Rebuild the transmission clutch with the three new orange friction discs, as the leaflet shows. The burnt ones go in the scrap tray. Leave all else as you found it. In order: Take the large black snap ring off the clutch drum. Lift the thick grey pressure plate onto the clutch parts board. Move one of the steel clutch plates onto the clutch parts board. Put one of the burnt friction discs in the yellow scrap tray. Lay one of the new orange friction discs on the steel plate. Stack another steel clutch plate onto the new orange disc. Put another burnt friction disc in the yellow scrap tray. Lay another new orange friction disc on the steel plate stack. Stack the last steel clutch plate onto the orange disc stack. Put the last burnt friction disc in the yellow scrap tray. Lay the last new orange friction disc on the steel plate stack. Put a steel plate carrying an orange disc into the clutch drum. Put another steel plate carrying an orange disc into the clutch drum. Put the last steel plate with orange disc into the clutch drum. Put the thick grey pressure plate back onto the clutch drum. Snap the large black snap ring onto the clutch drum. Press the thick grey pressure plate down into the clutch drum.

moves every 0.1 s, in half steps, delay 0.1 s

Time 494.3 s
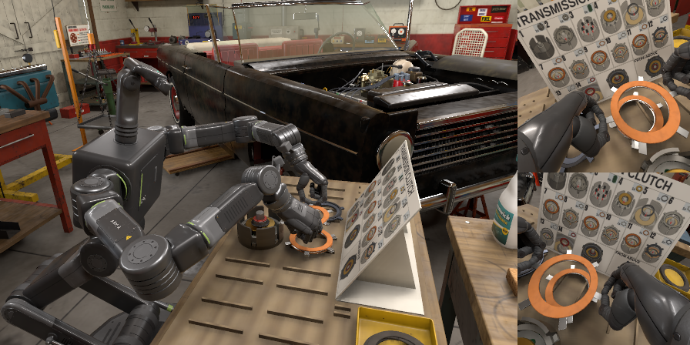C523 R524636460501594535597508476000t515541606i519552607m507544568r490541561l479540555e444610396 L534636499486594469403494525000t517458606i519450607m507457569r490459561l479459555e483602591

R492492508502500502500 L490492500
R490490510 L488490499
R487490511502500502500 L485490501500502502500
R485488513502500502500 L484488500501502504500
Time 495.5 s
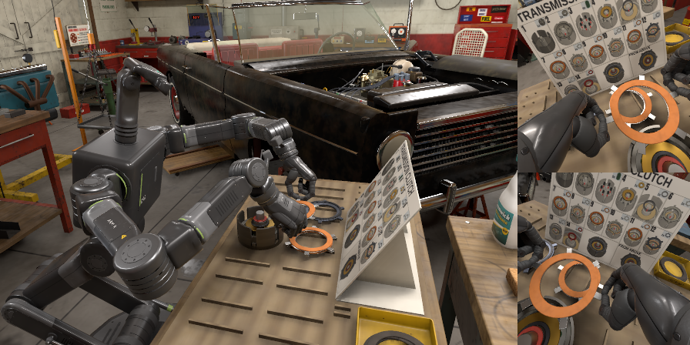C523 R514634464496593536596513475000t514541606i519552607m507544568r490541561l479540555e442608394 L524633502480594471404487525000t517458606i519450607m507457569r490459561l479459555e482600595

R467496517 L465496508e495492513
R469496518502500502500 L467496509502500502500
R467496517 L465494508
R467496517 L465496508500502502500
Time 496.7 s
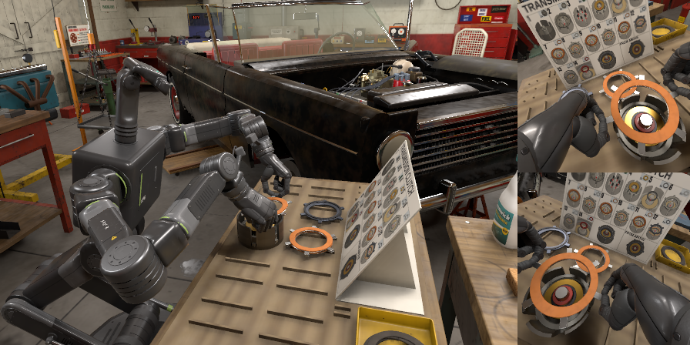C523 R495633470494593537596516475000t514541606i519552607m507544568r490541561l479540555e438607391 L505633509478593471404486526000t517458606i519450607m507457569r490459561l479459555e478600605

R478500514 L476500507
R483502511 L481502504
R490508508 L487508501
R495510505 L492510498
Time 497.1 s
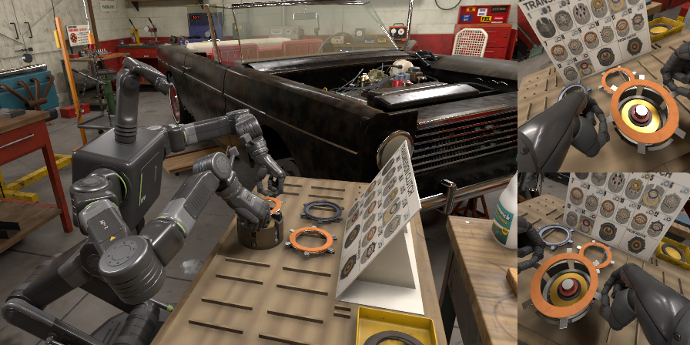C523 R491634472494593537596516475000t514541606i519552607m507544568r490541561l479540555e437607391 L501634510478593471404485526000t517458606i519450607m507457569r490459561l479459555e477600607

R497510505 L497510497
R499506506 L497508497
R499504506 L497506497
L497502497
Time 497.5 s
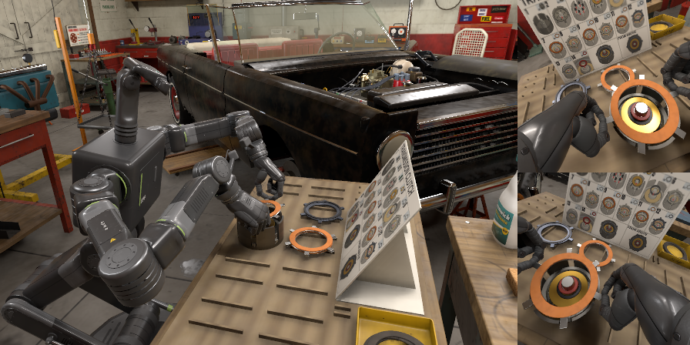C523 R491637472494593537596516475000t514541606i519552607m507544568r490541561l479540555e437608391 L501637510478593471404485526000t517458606i519450607m507457569r490459561l479459555e477601608

R497498503 L497500497
hold
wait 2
R499500506
L496498499
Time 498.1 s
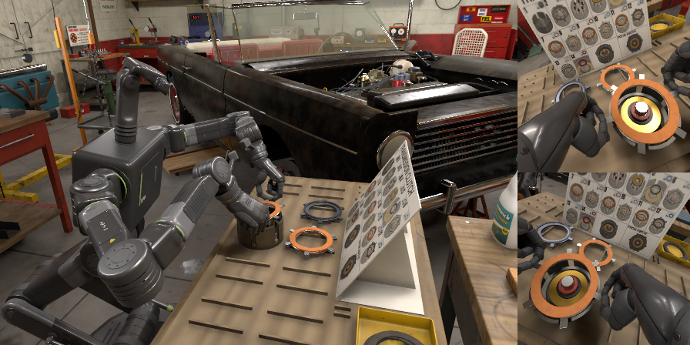C523 R491637472494593537596516475000t514541606i519552607m507544568r490541561l479540555e437608390 L501637510478593471404485526000t517458606i519450607m507457569r490459561l479459555e477602608

R499504506 L497502497
R499506506 L497504497
R499508504 L497506497
R499506504 L497506497e500496498
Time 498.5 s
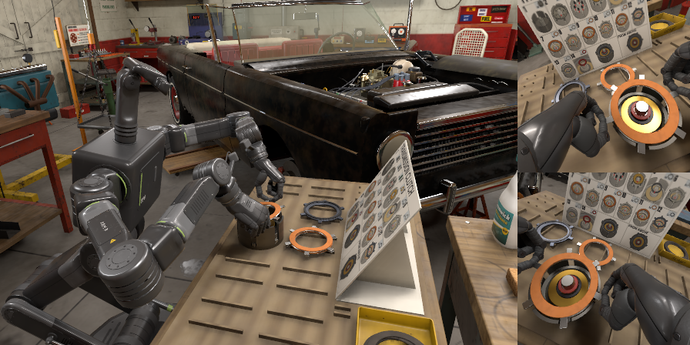C523 R491638472493593537596516475000t514541606i519552607m507544568r490541561l479540555e437609390 L501638510478593471404485526000t517458606i519450607m507457569r490459561l479459555e477602608

R499506504 L497506497
R499506506 L497506497
R497508505 L497508497
R499508506 L497508497
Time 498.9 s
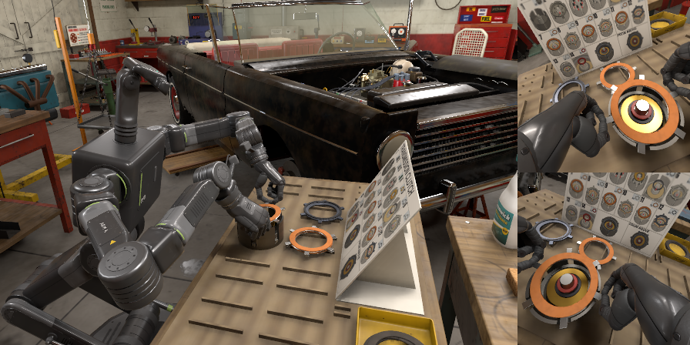C523 R491640472494593537596516475000t514541606i519552607m507544568r490541561l479540555e436610390 L501640510478593471404485526000t517458606i519450607m507457569r490459561l479459555e476602608

R499510506 L496508499
R501508504 L496508499
R499508504 L497510497
R499508504 L497508497
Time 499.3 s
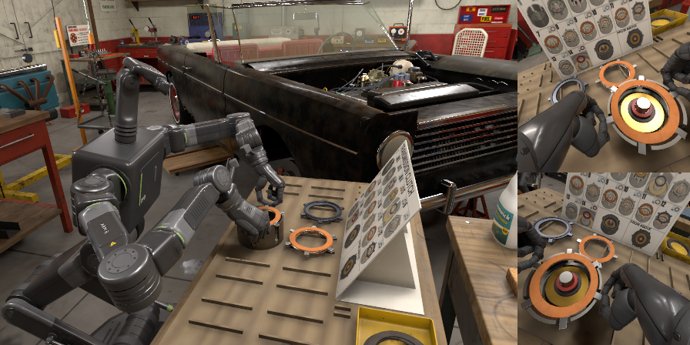C523 R491643472494593537596516475000t514541606i519552607m507544568r490541561l479540555e436611390 L501642510478593471404485526000t517458606i519450607m507457569r490459561l479459555e476604608

R499510506 L497508497
R499508506 L497508497
R499508506 L497510497
R499508506 L497510497
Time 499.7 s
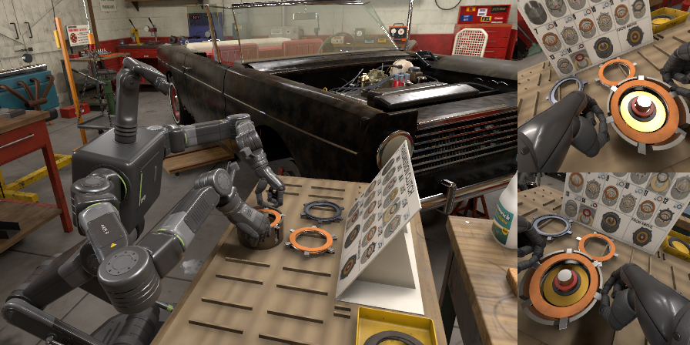C523 R491645472493593537596516475000t514541606i519552607m507544568r490541561l479540555e436612390 L501644510478593471404485526000t517458606i519450607m507457569r490459561l479459555e476605608

R499506506 L497508497
R499504506 L497506497
R499504506 L497504497
R499504506 L497504497
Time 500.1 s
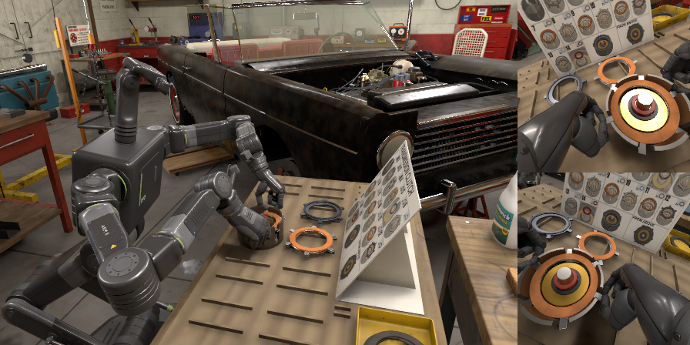C523 R491647472494593537596516475000t514541606i519552607m507544568r490541561l479540555e435613390 L501647510478593471404485526000t517458606i519450607m507457569r490459561l479459555e476606608

R497504505 L497504497
R497504505 L496504499
R499504504 L496502499
R499502504 L497502497
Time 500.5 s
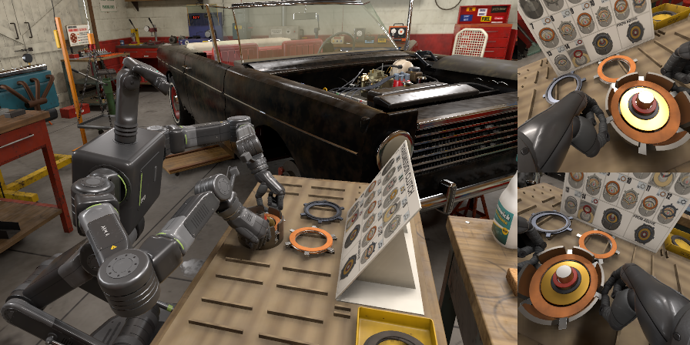C523 R491648472494593537596516475000t514541606i519552607m507544568r490541561l479540555e435614390 L501648510478593471404485526000t517458606i519450607m507457569r490459561l479459555e476607609

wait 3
L496496499
R497498503 L498498500
L498498502
R498500502498500500500 L500498502502500498500
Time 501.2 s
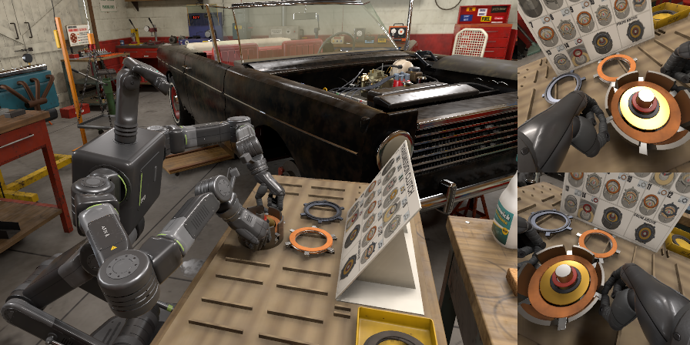C523 R491649472494593537596516475000t515541606i519552607m507544568r490541561l479540555e435614390 L501649510478593471405485526000t517458606i519450607m507457569r490459561l479459555e476607609

R496498499 L499496504504500499500
R497498497496500501500 L499496506504500499500
R497498495496500501500 L500498508504500499500
R497498495494500501500 L500500508504500499500
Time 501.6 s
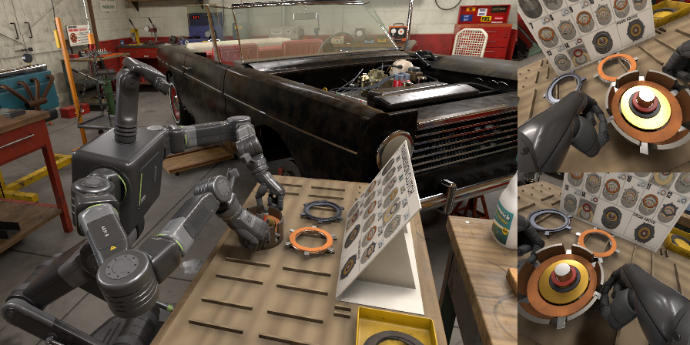C523 R491649471494593536596516475000t516542606i519552607m507544568r490541561l479540555e435614390 L501649511478594473404485526000t517458606i519450607m507457569r490459561l479459555e476607608

R497498495 L500500508504500499500
R497498495496500501500 L499498506504500499500
hold
hold
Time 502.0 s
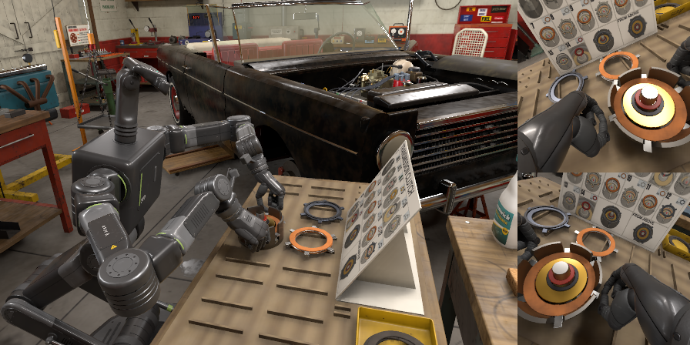C523 R491649470493594533595516475000t517542606i519552607m507544568r490541561l479540555e435613390 L502649512479595475404485525000t517458606i519450607m507457569r490459561l479459555e476606608

hold
R500498500500500498500 L502498500498500498500
R502498498501500496500 L506498499497500495500
R508496494500500492500 L510498500495502495500
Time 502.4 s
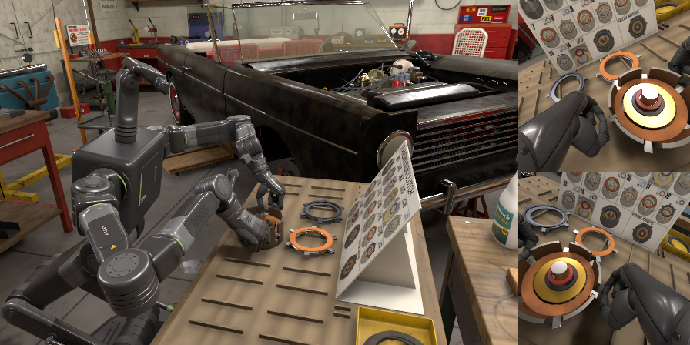C523 R491649470493594532595516475000t517542606i519552607m507544568r490541561l479540555e435613390 L502649512480595476404486525000t517458606i519450607m507457569r490459561l479459555e476606608

R510496490501502488500 L515498499494502492500
R513496489501502486500 L521498499492502490500
R515498487503502486500 L523498497491502488500
R520498486503502486500 L526498496491502488500
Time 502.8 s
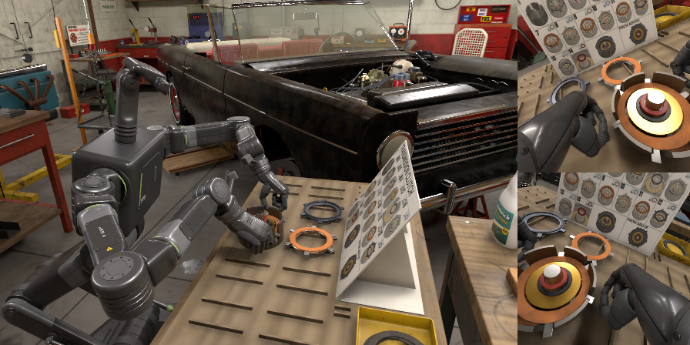C523 R494649468501594533596508474000t517542606i519552607m507544568r490541561l479540555e433614388 L506649512485595471404493527000t517458606i519450607m507457569r490459561l479459555e476608610

R524498485501502486500e487498493 L530500495490502490500
R534498485500500490500 L535500490494500492500e504504493
R542500485499500494500 L544500487495500495500
R551502485 L549500483
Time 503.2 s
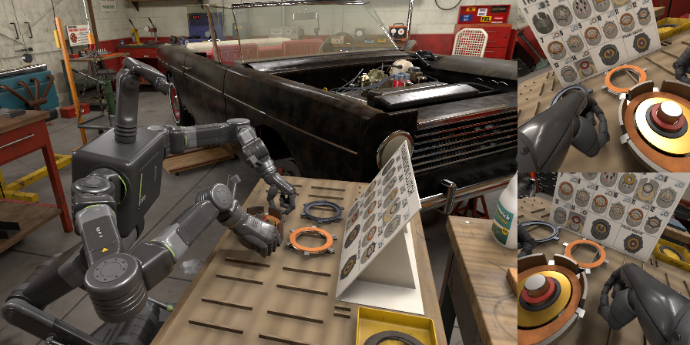C523 R500649465509594534596501473000t517542606i519552607m507544568r490541561l479540555e430614387 L513649510490594466404500528000t517458606i519450607m507457569r490459561l479459555e475610610

R555504484 L553506483500498498500
R557502482 L553504481
R555504482498498500500 L553504481
R553504483 L551502483
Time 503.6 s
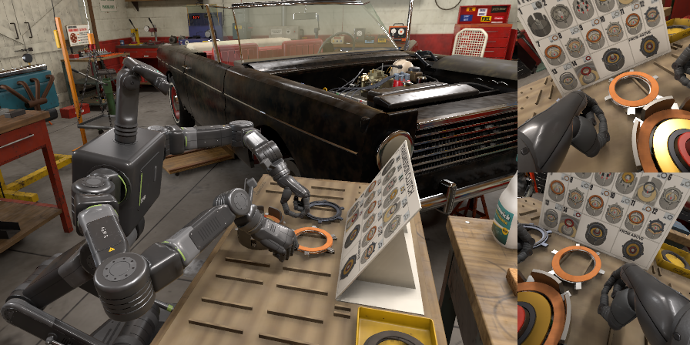C523 R512650461509594534596501473000t517542606i519552607m507544568r490541561l479540555e433615389 L524651506491594467404501527000t517458606i519450607m507457569r490459561l479459555e478611604

R548504488 L547504484500498498500e514496466
R539504492 L538504486
R532504495 L527502488
R521504499 L519502490
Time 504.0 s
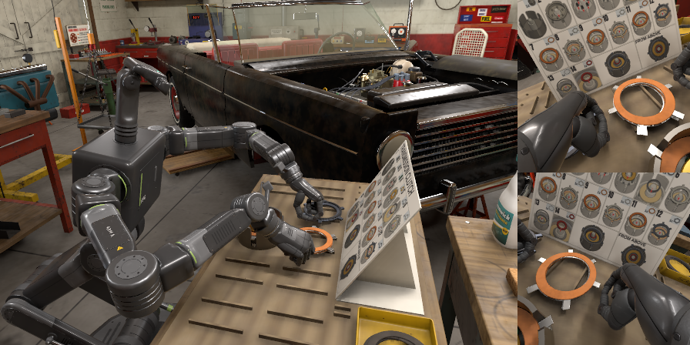C523 R521652458508594533597501474000t517542606i519552607m507544568r490541561l479540555e437616391 L534652503492594467404501527000t517458606i519450607m507457569r490459561l479459555e481610598

R514504503 L512502491
R509504504 L508504492500500500500
R510504502 L508504494
R508502502 L505502495
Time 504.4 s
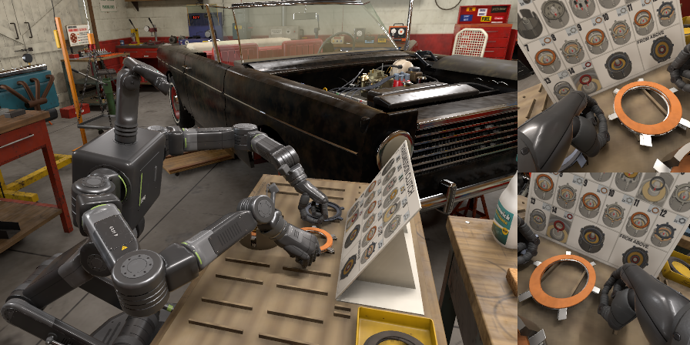C523 R525653458509594533597500474000t517542606i519552607m507544568r490541561l479540555e439616393 L536653500492594467404501527000t517458606i519450607m507457569r490459561l479459555e482611594

R504500501 L502500498
hold
hold
R500498502 L498498500
R500500500 L498500500
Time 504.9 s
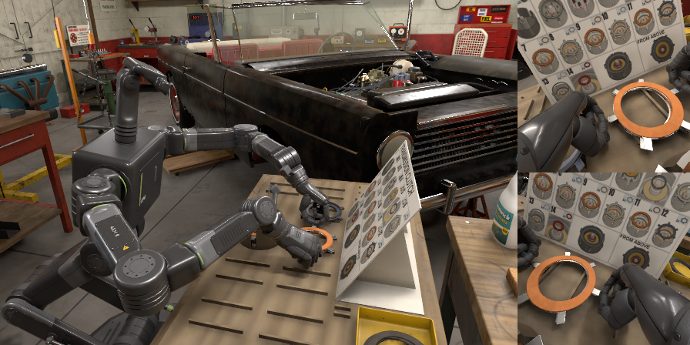C523 R526654458509594533597500474000t517542606i519552607m507544568r490541561l479540555e440617393 L537653500492594467404501527000t517458606i519450607m507457569r490459561l479459555e482611593

R500502502 L497500497
R500502502 L495500497
R499502504 L495500495
L495502497
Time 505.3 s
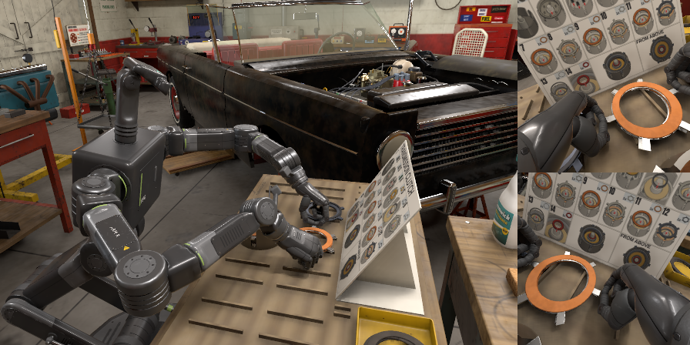C523 R526655458509594533597500474000t517542606i519552607m507544568r490541561l479540555e440617394 L537654499492594467404501527000t517458606i519450607m507457569r490459561l479459555e482612593

R497500505 L497500497
R499498506 L497498497
R499498506 L497498495
R501496506 L497498495
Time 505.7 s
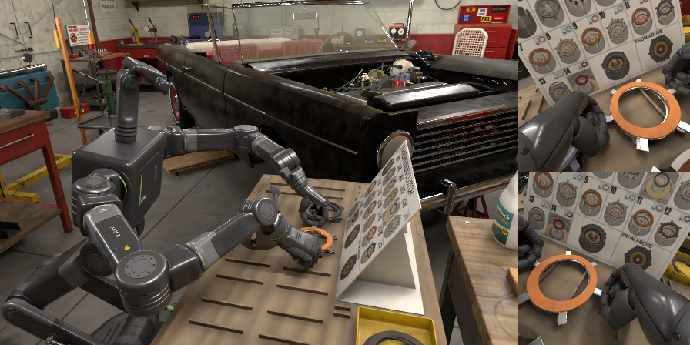C523 R526655459509594533597500474000t517542606i519552607m507544568r490541561l479540555e440617394 L536654498492594467404501527000t517458606i519450607m507457569r490459561l479459555e483612592

hold
R501496506 L497498495
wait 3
R498496508 L495496497
R498494508
R498492508 L495494497
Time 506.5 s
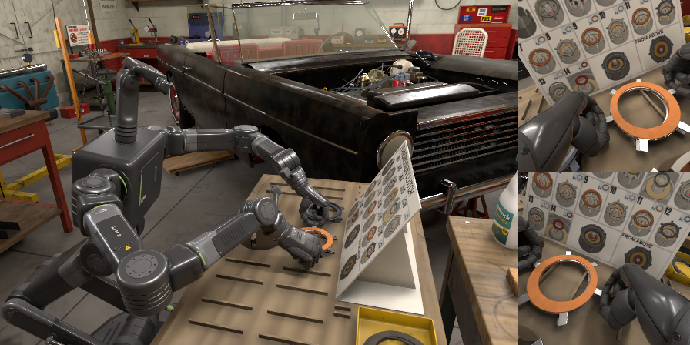C523 R526655459509594533596500474000t517542606i519552607m507544568r490541561l479540555e441617394 L537654498492594467404501526000t517458606i519450607m507457569r490459561l479459555e483612592

L493492496
R499490506
R499488506 L495490495
R499488506 L495488495
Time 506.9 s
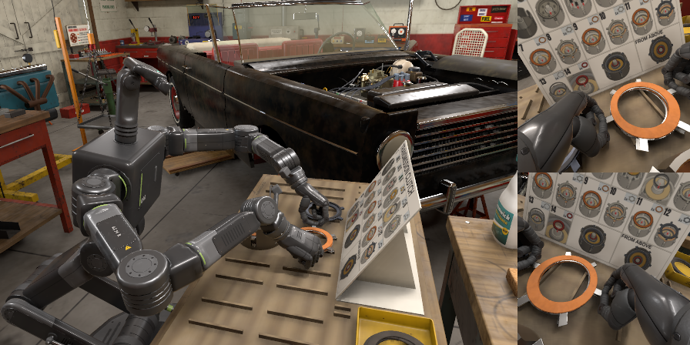C523 R526654459509594533596500474000t517542606i519552607m507544568r490541561l479540555e441617394 L536654498492594467404501526000t517458606i519450607m507457569r490459561l479459555e483612592

R499488506 L497486495
R499488506 L495488495
R498488508 L495488495
R498490508 L495490495
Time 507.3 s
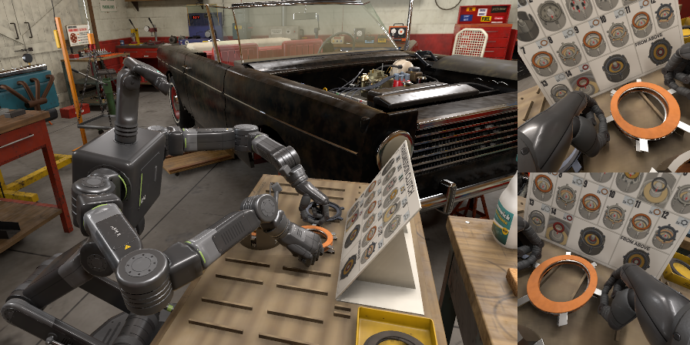C523 R526653459509594533596500474000t517542606i519552607m507544568r490541561l479540555e441616394 L537652498492594467404501526000t517458606i519450607m507457569r490459561l479459555e483611592

R498490508 L495490495
hold
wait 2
R498492508 L497494495
R498490508 L497492495
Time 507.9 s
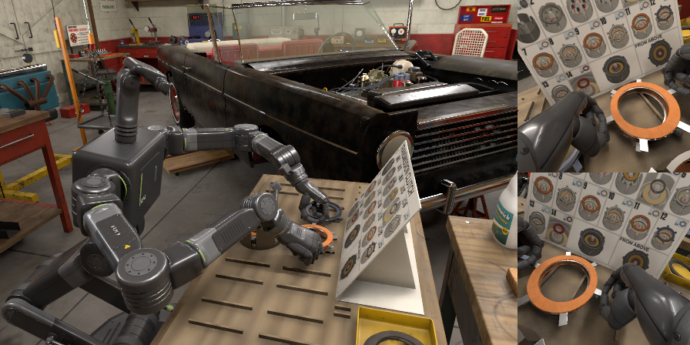C523 R526652459509594533596500474000t517542606i519552607m507544568r490541561l479540555e441616394 L536651498492594467404501526000t517458606i519450607m507457569r490459561l479459555e483611592

R498488508 L495488495
R496486507 L495484497
R496480507 L495480497
R497476505 L495476497
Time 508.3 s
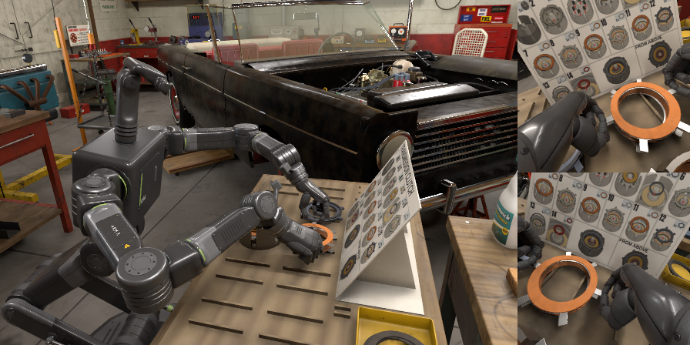C523 R526651459509594533596500474000t517542606i519552607m507544568r490541561l479540555e441616394 L537651498492594467404501526000t517458606i519450607m507457569r490459561l479459555e483610592

R497474505 L493474496500502500500
R494472507 L492472498
R494470507 L490470498
R494466507500500500500 L490466498500502498500e500480498
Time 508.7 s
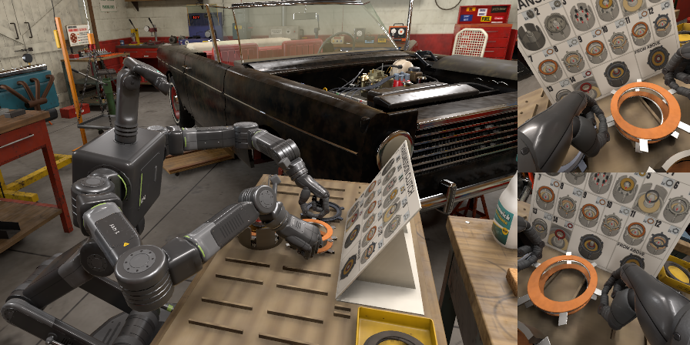C523 R526647459509594533596500474000t517542606i519552607m507544568r490541561l479540555e441614394 L536646498492594467404501527000t517458606i519450607m507457569r490459561l479459555e483608592

R492466506500502500500 L490464498
R490466508 L492466500500504500500
R488470509 L489468502
R488470509 L487472503
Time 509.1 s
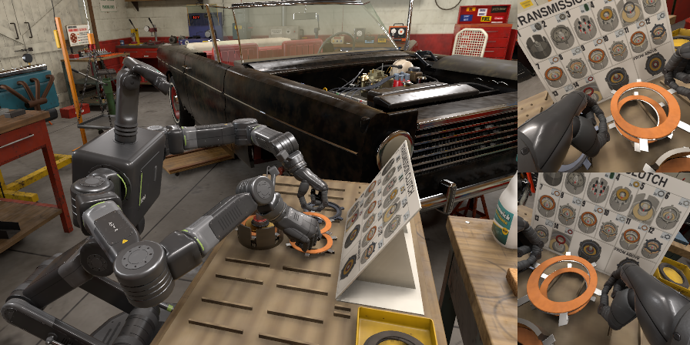C523 R525642459509594533596501473000t517542606i519552607m507544568r490541561l479540555e441612394 L535641498492594467404501527000t517458606i519450607m507457569r490459561l479459555e483605592

R481474512 L481474502
R476480515 L474480504
R469484518 L468482507
R467486519 L465486508
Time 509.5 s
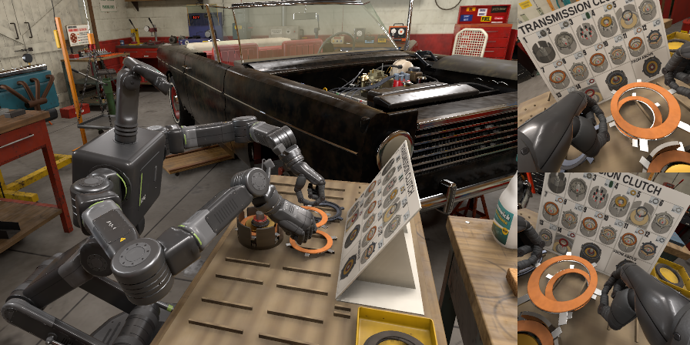C523 R521637461509594533596500472000t517542606i519552607m507544568r490541561l479540555e441610393 L532636499491594468404501528000t517458606i519450607m507457569r490459561l479459555e482603594

R465488519 L463488508
R467490519 L461490508
R467490519 L461492508e494490517
R467492519 L461494508
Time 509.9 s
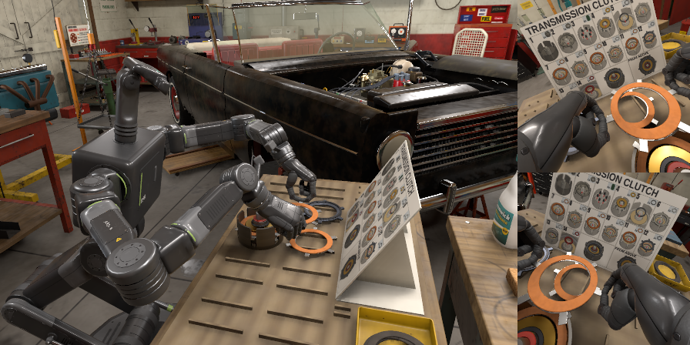C523 R514635463509594533596500472000t517542606i519552607m507544568r490541561l479540555e439609392 L526635502492594468404501528000t517458606i519450607m507457569r490459561l479459555e481602598

R465494519e497492497 L461496508
R465496519 L462494506
R465496519 L461494508
R465498519 L461496508
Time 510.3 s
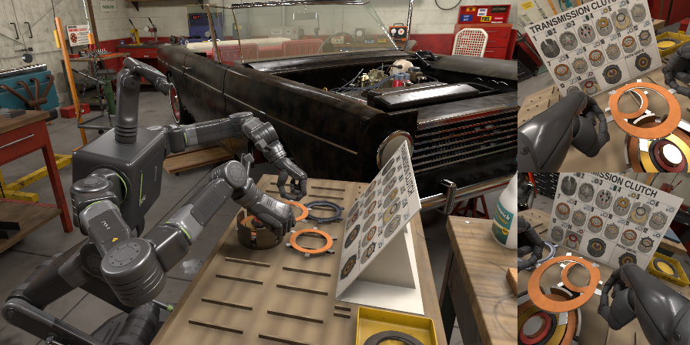C523 R508635465509594533596500472000t517542606i519552607m507544568r490541561l479540555e437608391 L519634504492594467404501528000t517458606i519450607m507457569r490459561l479459555e479601602

R465496519 L461496508
R465496519 L461496508
R465496519 L461494508
R465496519 L459496507
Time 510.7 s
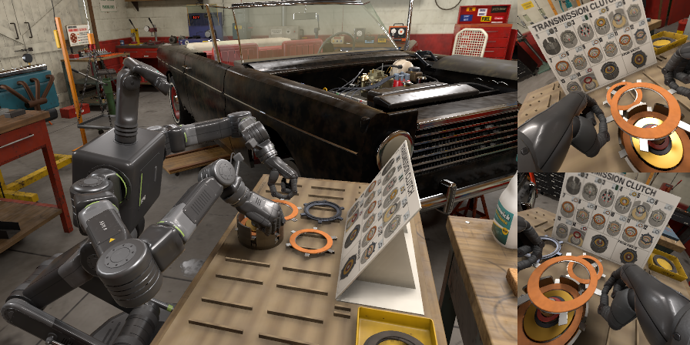C523 R501635468509594533596500472000t517542606i519552607m507544568r490541561l479540555e436608390 L512634507492594467404501528000t517458606i519450607m507457569r490459561l479459555e477601606

R467496519 L459496507
R467496519 L461498508
R469500518 L466500506
R474502517 L470502503
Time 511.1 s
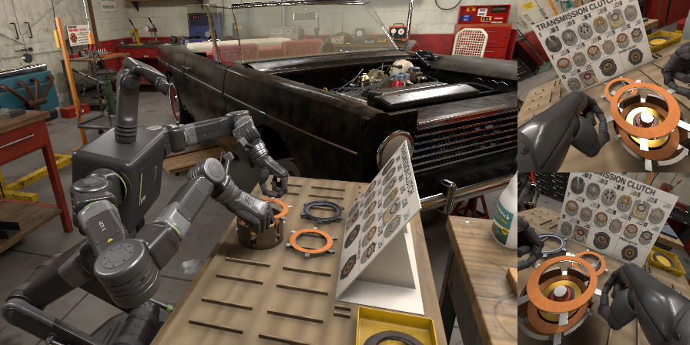C523 R494635470509594533596500472000t517542606i519552607m507544568r490541561l479540555e435608390 L505634509492594467404501528000t517458606i519450607m507457569r490459561l479459555e476601609

R480504514 L477504501
R487506511 L484506498e500498502
R494508509 L489510495
R496508507 L491508494
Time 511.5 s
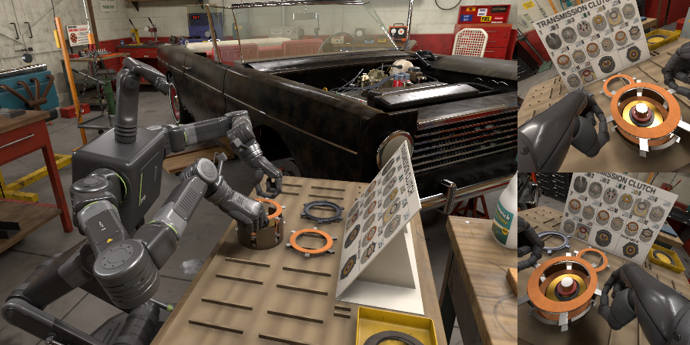C523 R491636472509594533596500472000t517542606i519552607m507544568r490541561l479540555e435608389 L501636511491594467404501528000t517458606i519450607m507457569r490459561l479459555e475602611

R499506506 L493504494
L495502495
R499500506
hold
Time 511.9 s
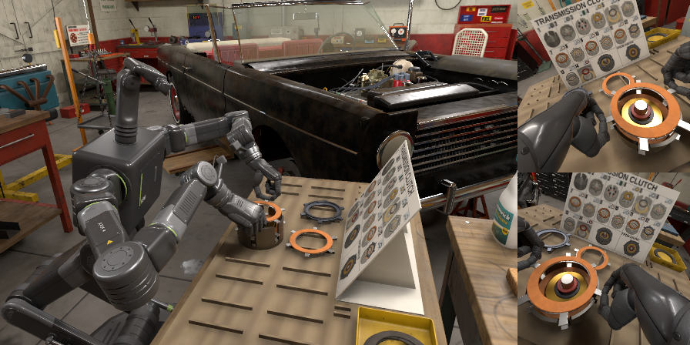C523 R490638472509594533596501472000t517542606i519552607m507544568r490541561l479540555e435609389 L501637510491594467404501528000t517458606i519450607m507457569r490459561l479459555e475602611

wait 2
L495498495
R498500508
R499502506 L495502495
R499504506 L495504495
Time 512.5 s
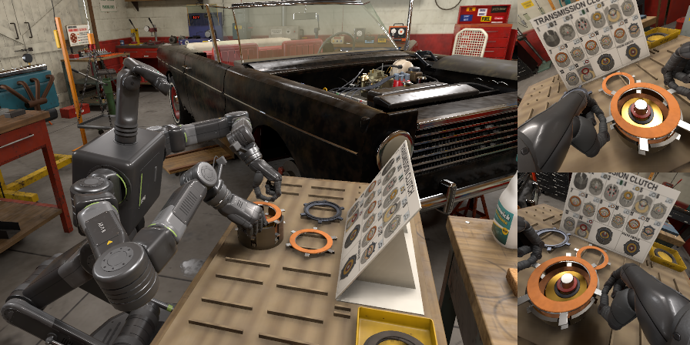C523 R490639472509594533596501472000t517542606i519552607m507544568r490541561l479540555e435609389 L501638510491594467404501528000t517458606i519450607m507457569r490459561l479459555e475603611

R497506505 L495506495
R497508505 L495508495
R499508506 L495508497
R499508506 L497508497
